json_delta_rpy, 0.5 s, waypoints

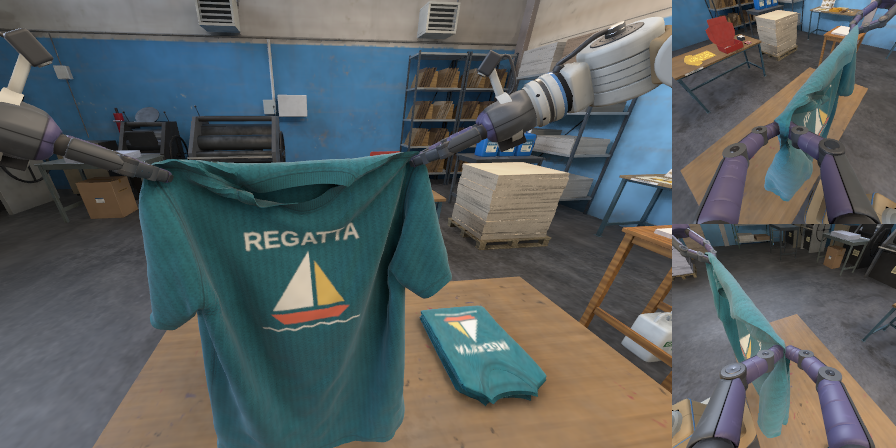R 481 -246 736, 49 71 -50, 82 -57 0, 0, tips 0 -8 147, 0 7 148. L 477 136 731, 49 -71 -51, -82 -57 0, 0, tips 0 6 147, 0 -9 148. Base. Head -13 24. Camera 107 -21 805, 89 -20 -41, -22 -98 0

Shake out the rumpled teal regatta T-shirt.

{"right": {"position": {"x": 2.1, "y": -0.1, "z": 7.0}, "rotation": {"roll": 0.1, "pitch": -0.3, "yaw": -0.2}, "thumb": {"thumb_x": 0.0, "thumb_y": 27.2, "thumb_z": -16.3}, "index": {"index_x": 0.0, "index_y": -40.5, "index_z": -27.6}}, "left": {"position": {"x": 2.3, "y": -1.1, "z": 8.5}, "rotation": {"roll": -0.1, "pitch": -0.3, "yaw": 0.1}, "thumb": {"thumb_x": 0.0, "thumb_y": -27.0, "thumb_z": -16.6}, "index": {"index_x": 0.0, "index_y": 38.5, "index_z": -25.6}}, "head": {"pan": 0.0, "tilt": 0.1}}
